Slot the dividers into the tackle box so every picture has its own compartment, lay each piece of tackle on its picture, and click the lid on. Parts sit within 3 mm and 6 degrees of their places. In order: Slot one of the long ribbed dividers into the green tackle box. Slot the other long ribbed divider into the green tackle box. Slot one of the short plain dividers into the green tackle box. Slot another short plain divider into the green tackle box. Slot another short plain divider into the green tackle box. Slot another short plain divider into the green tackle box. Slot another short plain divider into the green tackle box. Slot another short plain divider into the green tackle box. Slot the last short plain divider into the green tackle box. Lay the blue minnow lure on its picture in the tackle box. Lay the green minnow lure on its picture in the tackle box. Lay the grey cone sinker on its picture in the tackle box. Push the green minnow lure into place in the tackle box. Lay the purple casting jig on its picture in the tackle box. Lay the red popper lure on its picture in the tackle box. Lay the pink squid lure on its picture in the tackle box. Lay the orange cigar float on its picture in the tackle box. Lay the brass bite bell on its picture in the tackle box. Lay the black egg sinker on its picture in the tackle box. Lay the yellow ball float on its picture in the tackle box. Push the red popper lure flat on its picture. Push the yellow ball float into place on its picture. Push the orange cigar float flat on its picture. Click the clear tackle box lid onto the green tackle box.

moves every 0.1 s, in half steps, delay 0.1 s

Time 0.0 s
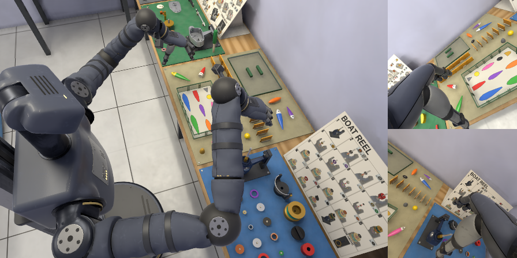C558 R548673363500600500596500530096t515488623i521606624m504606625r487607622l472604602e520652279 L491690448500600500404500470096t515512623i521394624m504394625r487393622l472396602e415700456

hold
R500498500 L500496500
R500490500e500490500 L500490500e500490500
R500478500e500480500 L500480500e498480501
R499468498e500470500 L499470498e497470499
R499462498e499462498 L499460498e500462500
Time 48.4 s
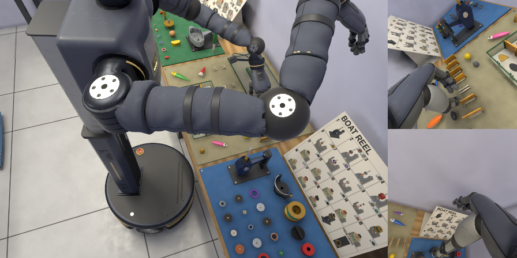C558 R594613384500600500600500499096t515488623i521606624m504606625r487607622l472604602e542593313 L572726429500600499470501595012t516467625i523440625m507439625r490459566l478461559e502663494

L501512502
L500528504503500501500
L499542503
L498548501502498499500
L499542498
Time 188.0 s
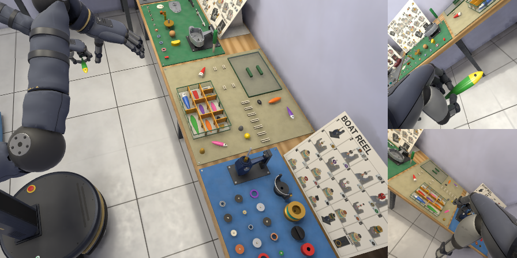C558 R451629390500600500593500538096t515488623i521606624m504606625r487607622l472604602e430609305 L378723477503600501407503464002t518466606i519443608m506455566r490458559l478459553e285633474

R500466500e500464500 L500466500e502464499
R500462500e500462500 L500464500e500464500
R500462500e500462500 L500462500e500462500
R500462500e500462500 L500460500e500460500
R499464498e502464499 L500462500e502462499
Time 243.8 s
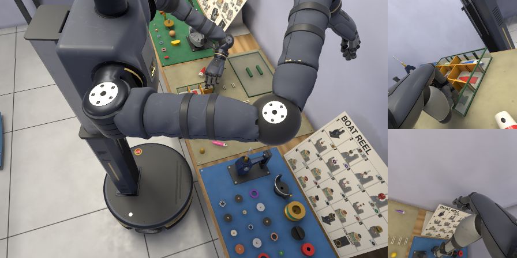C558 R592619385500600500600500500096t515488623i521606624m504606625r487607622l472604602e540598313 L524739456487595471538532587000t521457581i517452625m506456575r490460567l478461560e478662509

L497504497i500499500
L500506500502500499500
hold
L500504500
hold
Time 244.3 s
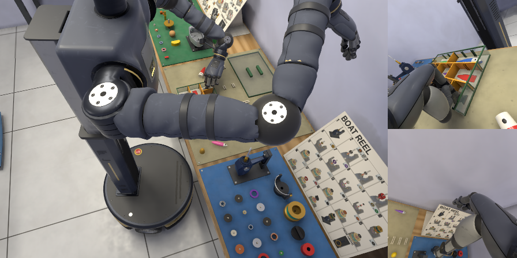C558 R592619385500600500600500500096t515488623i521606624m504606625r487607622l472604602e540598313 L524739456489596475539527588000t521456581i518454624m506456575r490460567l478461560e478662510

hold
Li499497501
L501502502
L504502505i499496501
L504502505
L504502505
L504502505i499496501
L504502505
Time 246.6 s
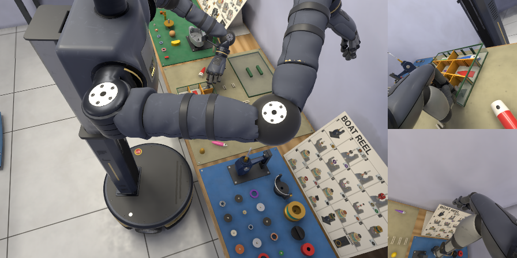C558 R592619385500600500600500500096t515488623i521606624m504606625r487607622l472604602e540598313 L526739460489596475539527588000t521456581i517451625m506456575r490460567l478461560e479662510

L503506503
hold
hold
hold
L500502500i500497501
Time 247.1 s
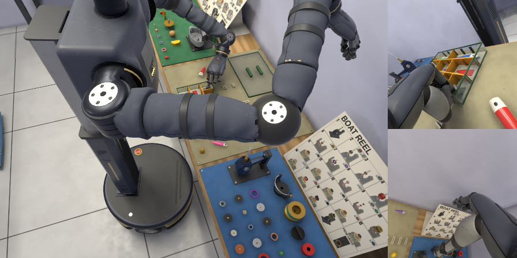C558 R592619385500600500600500500096t515488623i521606624m504606625r487607622l472604602e540598313 L527740461489596475539527588000t521456581i517452625m506456575r490460567l478461560e479662509

Li500499500
Li500501500
L502498499507500497500
L503498497513500495500
L504498494509500496500
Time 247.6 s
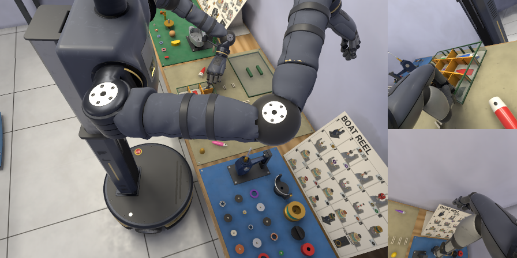C558 R592619385500600500600500500096t515488623i521606624m504606625r487607622l472604602e540598313 L527740461490597479539523589000t521456581i517453624m506456575r490460567l478461560e479661510

L504498494
L500500496
L496500495
L496500495
L496500495
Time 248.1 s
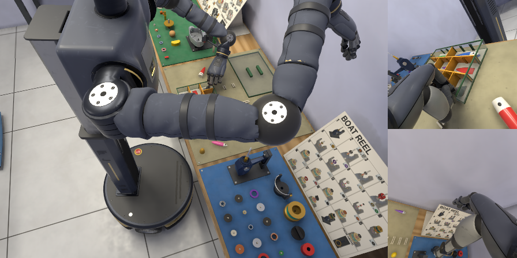C558 R592619385500600500600500500096t515488623i521606624m504606625r487607622l472604602e540598313 L527740460491598481540521589000t521456581i517452624m506456575r490460567l478461560e479661510

L496500495
L494500496
L494500496
L496500495
hold
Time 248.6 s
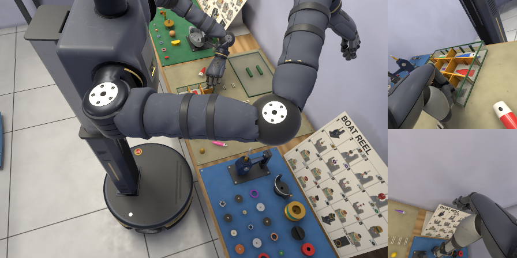C558 R592619385500600500600500500096t515488623i521606624m504606625r487607622l472604602e540598313 L526740459491598481540521589000t521456581i517452624m506456575r490460567l478461560e478661510

hold
L500496500
L500490500
L501472502
L502456499504498499500
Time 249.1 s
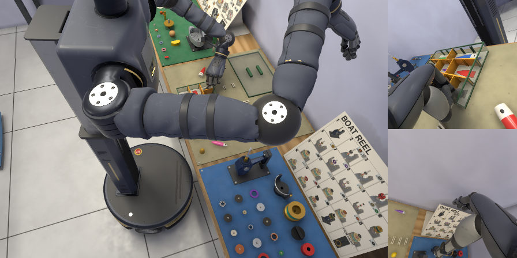C558 R592619385500600500600500500096t515488623i521606624m504606625r487607622l472604602e540598313 L526738458491598481539521589000t521456581i517452624m506456575r490460567l478461560e478661510

L503452490518492495500
L504458481532486494500
L509462467545480494500
L513466455551476493500
L516478453547478495500
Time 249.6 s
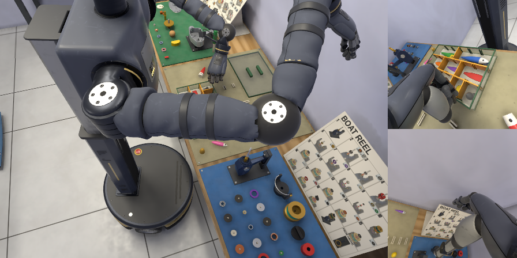C558 R592619385500600500600500500096t515488623i521606624m504606625r487607622l472604602e540598313 L528726453497599512527489596000t521456581i517452624m506456575r490460567l478461560e479653514

L517490459540482498500
L512498470530486499500
L507500480519490499500
hold
hold
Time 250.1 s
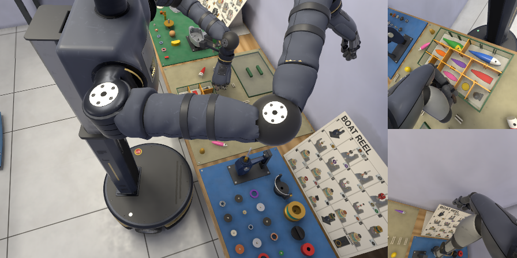C558 R592619385500600500600500500096t515488623i521606624m504606625r487607622l472604602e540598313 L531725447495594534516467593000t521456581i517452624m506456575r490460567l478461560e487659509

L498500501500500500500
hold
hold
L500500504494498500500
L498502511485494499500
L494508519472490500500
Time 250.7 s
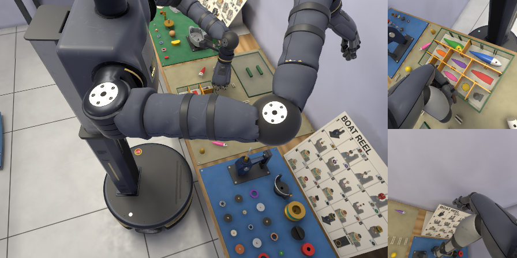C558 R592619385500600500600500500096t515488623i521606624m504606625r487607622l472604602e540598313 L531725448495595531515470594000t521456581i517452624m506456575r490460567l478461560e486659509

L493512526461488498500
L493518533452486497500
L493524533447482495500
L494526530452482492500
L496522523461486493500
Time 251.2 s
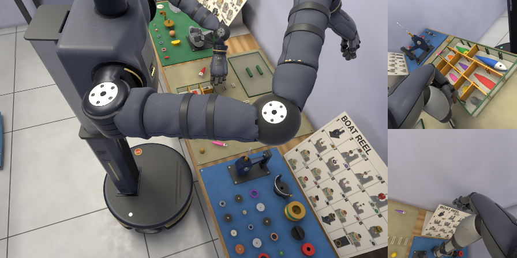C558 R592619385500600500600500500096t515488623i521606624m504606625r487607622l472604602e540598313 L529730454497599488500512599000t521456581i517452624m506456575r490460567l478461560e471652517

L497516514471490496500
L498510507481494496500
L499506503490498497500
hold
hold
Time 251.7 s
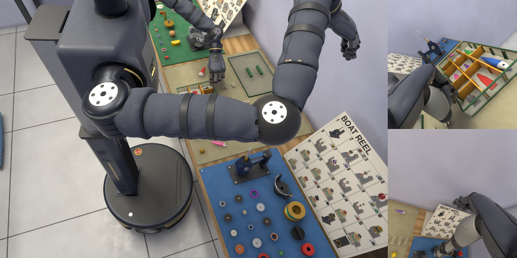C558 R592619385500600500600500500096t515488623i521606624m504606625r487607622l472604602e540598313 L529733456501596472496528596000t521456581i517452624m506456575r490460567l478461560e467654516

hold
L498514501503500501500
L496530501e504510494
L496540501
L498542501
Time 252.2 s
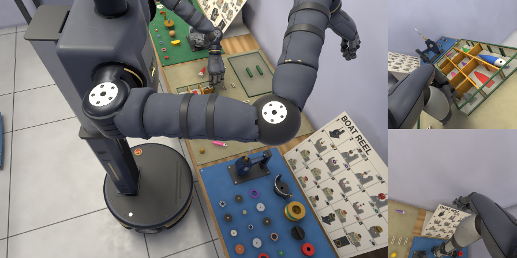C558 R592619385500600500600500500096t515488623i521606624m504606625r487607622l472604602e540598313 L528738456501596473496527596000t521456581i517452624m506456575r490460567l478461560e468657515

L500530500
L500514500
L497512503
L494510502t499502501
L493510503
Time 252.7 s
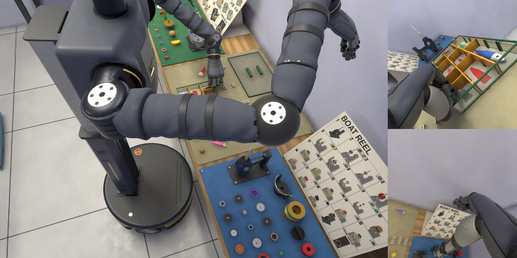C558 R591619385500600500600500500096t515488623i521606624m504606625r487607622l472604602e540598313 L528741456501596473496527596000t521454580i517452624m506456575r490460567l478461560e468659513

hold
L495508504t500503501
L495508504t500503502
L497506503
L499500503t500504502
L500482504
